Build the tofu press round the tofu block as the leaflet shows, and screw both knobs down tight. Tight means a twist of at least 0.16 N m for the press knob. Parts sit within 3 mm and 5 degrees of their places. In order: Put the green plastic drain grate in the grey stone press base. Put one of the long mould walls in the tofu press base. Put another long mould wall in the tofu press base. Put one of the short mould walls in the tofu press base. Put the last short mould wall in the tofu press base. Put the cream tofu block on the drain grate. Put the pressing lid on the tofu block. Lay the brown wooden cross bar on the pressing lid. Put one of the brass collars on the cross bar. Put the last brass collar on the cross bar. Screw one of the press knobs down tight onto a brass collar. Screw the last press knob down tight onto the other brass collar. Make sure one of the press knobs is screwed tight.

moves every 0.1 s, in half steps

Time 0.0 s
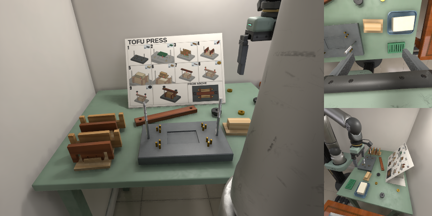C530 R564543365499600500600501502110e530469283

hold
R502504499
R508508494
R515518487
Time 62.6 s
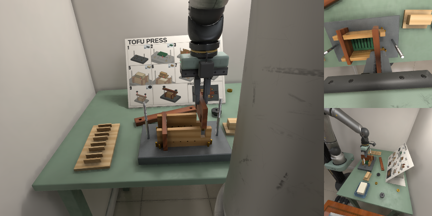C530 R523561361498600499600502501011e521468279

hold
hold
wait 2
R500500498
R501502496502502500500
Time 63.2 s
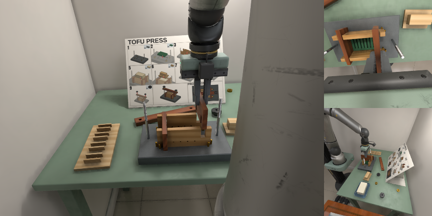C530 R523561361498600500600502501011e521468279

R499502496
R499504496
R500506498
R502508499
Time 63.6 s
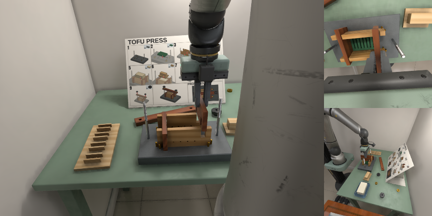C530 R523562360498600500600502500011e520467278

R500510498
R500510498
R498510500
R500510500
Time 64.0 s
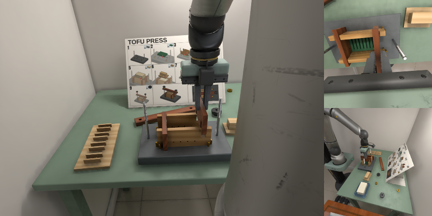C530 R523565360498600500600502500011e521468278

R500510500
R500510500
R500510500
R500510500
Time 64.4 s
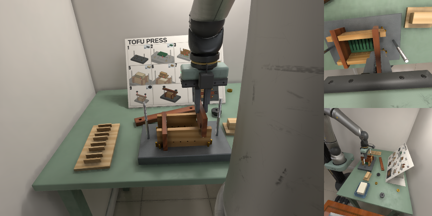C530 R523567360498600500600502500011e521468279

R500510500
R500510500
R500510500
R501510502
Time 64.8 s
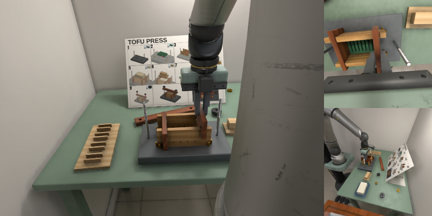C530 R523570360498600500600502500011e521468281

R501510502
R500510500
R500510500
R500510500
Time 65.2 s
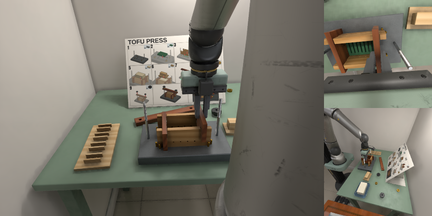C530 R523572360498600500600502500011e522468282

R500510500
R500510498
R502510499
R500510500
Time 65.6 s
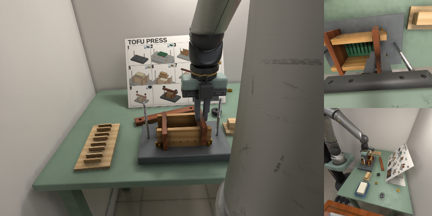C530 R524574360498600500600502500011e522468283

R500510500
R500510500
R500510500
R498510500
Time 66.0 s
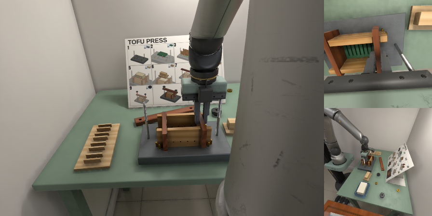C530 R523577360498600500600502500011e523469285

R498510500
R500508500
R500506500
R500504500
R500506500
hold
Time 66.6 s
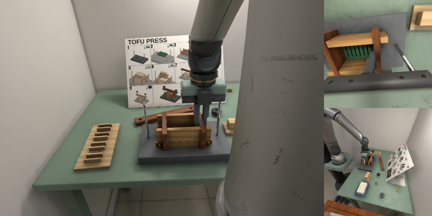C530 R523578360498600500600502500011e523469286

R500500500
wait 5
R500500500500500500525
hold
hold
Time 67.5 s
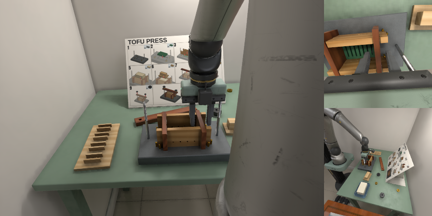C530 R523578360498600500600502500036e523469286

hold
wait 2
R500496500
R500490500
R500480500
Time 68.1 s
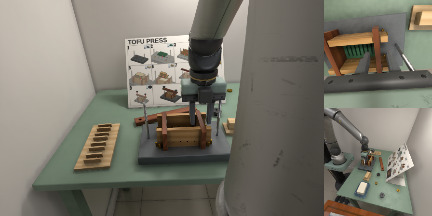C530 R523576360498600500600502500036e523469285

R500470500
R498460500
R498450500
R500440500
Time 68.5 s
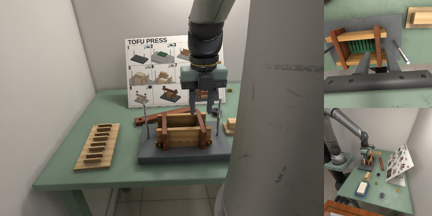C530 R523566360498600500600502500036e521468280

R502434500
R506434501
R514438501500500500540
R534458506500500500540
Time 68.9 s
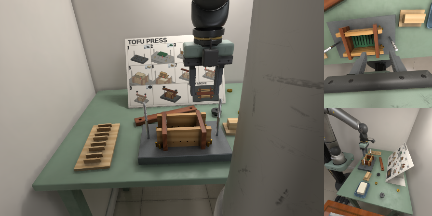C530 R525554360498600500600502500051e519467274

R554480513500498500540
R575498520500498500534
R585504522
R585506522
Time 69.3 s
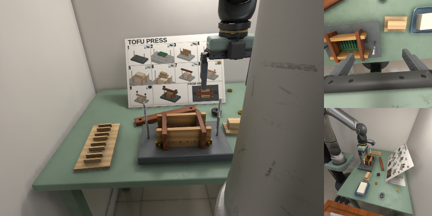C530 R540551364498600501600502501110e523468279

R583506522
R583508522500498498500
R581512521
R580522519
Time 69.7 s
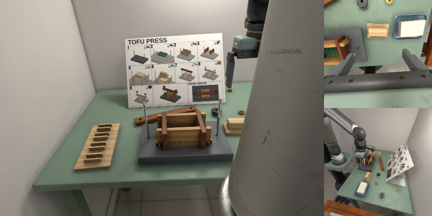C530 R561554369498600500600501502110e529470287

R576532518
R570538517
R566542516
R569546514
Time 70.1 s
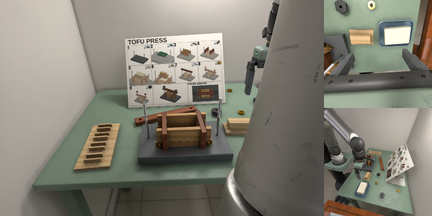C530 R576563373499600500600501502110e537473296

R572548515
R567548512
R557550509
R539554507e535522525
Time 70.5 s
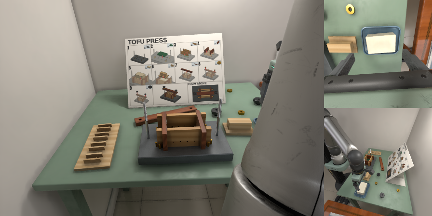C530 R590574375499600500600501502110e546479304

R519560505
R506558501
R500554500
R500542500
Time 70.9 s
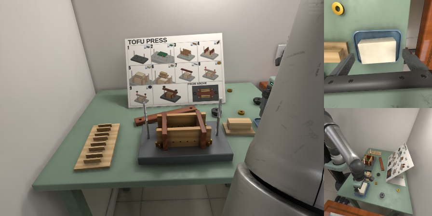C530 R592586376499600501600501502110e551483308

R500530500
R500520500
R500512500
hold
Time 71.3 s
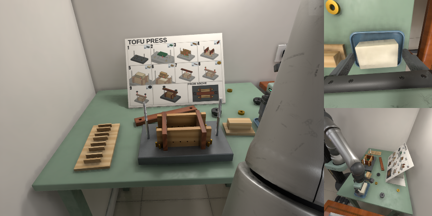C530 R592590376499600501600501502110e552484310

hold
hold
R499502504
R497504505498500500497
R497504503498500500508
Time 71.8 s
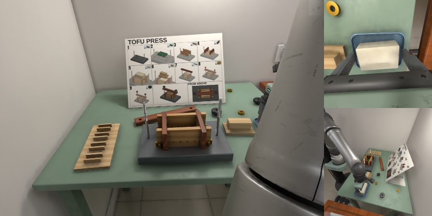C530 R591591377499600500600501502107e552485311

R500502500500500500497
hold
R500500500500500500497
hold
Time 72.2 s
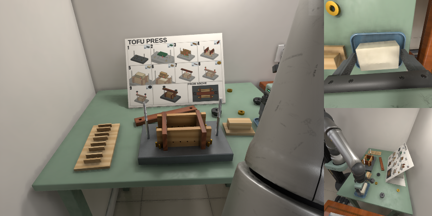C530 R592591376499600500600501502101e552485311

R500498500500500500497
hold
R500500500500500500497
hold
